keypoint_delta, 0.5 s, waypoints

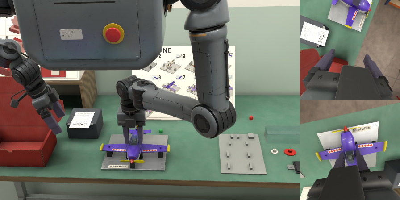R -103 857 1201, 0 100 0, -100 0 9, 37. L -351 754 1178, 34 94 3, 8 0 -100, 94. Base. Camera 1737, -3 50 86, 100 5 0

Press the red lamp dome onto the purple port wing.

R538462518492501494508500506 L500500500 B500500500
